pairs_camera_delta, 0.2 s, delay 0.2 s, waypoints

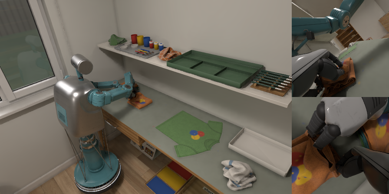R -69 -32 2021, 76 65 4, -37 38 85, 0, tips 16 46 121, 21 58 125, 6 57 125. L -167 15 1965, 47 88 4, -59 28 75, 0, tips 13 -47 121, 21 -55 125, 1 -54 125. Base. Camera 1875, -9 -85 -52

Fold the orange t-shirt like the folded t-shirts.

R: position x=-2 y=-3 z=+1 rotation rx=+0.1 ry=-0.1 rz=+0.3 grip=+5 thumb thumb_x=-1 thumb_y=-10 thumb_z=+3 index index_x=+0 index_y=+1 index_z=-1 middle middle_x=-2 middle_y=+3 middle_z=+0 | L: position x=+0 y=-3 z=+1 rotation rx=+0.5 ry=-0.4 rz=-0.1 grip=+2 thumb thumb_x=+2 thumb_y=+9 thumb_z=+3 index index_x=+0 index_y=-2 index_z=+0 middle middle_x=+3 middle_y=-4 middle_z=+0 | base forward=+0 left=+0 turn_left=+0.0
